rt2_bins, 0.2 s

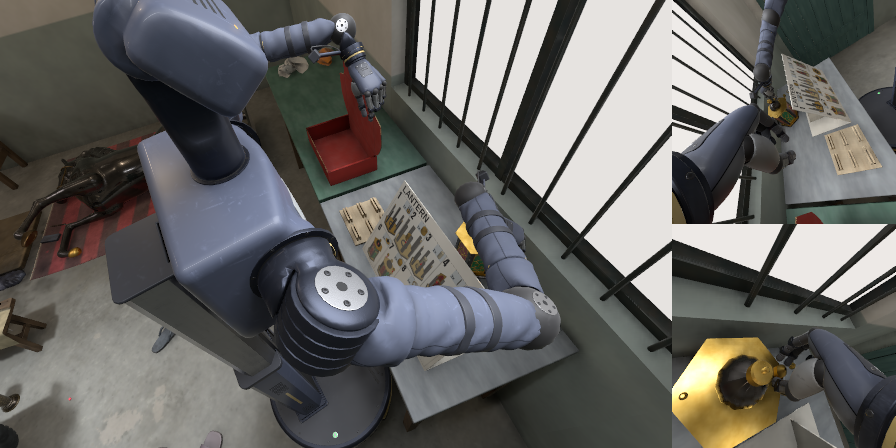R 578 -149 954, 0 -1 -100, 63 -78 1, 26, tips 14 27 124, 24 67 126, 6 67 125, -10 40 66, -21 40 59. L 471 297 1187, 0 -7 -100, -1 100 -7, 7, tips 16 -31 125, 16 -62 126, 7 -44 74, -10 -40 66, -21 -39 60. Base. Camera 52 -373 1733, 21 57 -79, 85 -51 -14

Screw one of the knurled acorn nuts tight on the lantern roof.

0 128 127 128 128 130 200 187 128 128 128 128 128 128 128 128 128 128 128 128 128 127 129 128 128 128 128 128 128 238 128 128 128 128 128 128 128 128 128 128 128 128 128 128 128 128 128 128
